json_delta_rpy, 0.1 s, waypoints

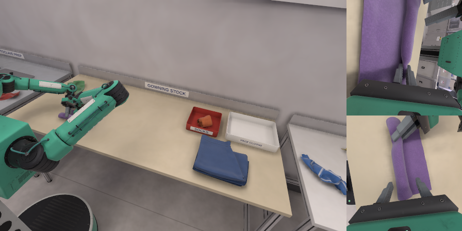R 536 -40 65, 19 33 -93, 98 -3 19, 64. L 548 107 28, -76 -30 -58, -61 3 79, 10. Base. Camera -236 -860 901, 76 18 -62, 29 -96 7

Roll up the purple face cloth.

{"right": {"position": {"x": -3.2, "y": -12.0, "z": -7.2}, "rotation": {"roll": -3.5, "pitch": -0.7, "yaw": -1.0}}, "left": {"position": {"x": 0.5, "y": -0.3, "z": -0.7}, "rotation": {"roll": 0.0, "pitch": 0.2, "yaw": 0.0}, "grip": 0.06}, "base": {"forward": -0.1, "left": 0.5, "turn_left": 0.0}}
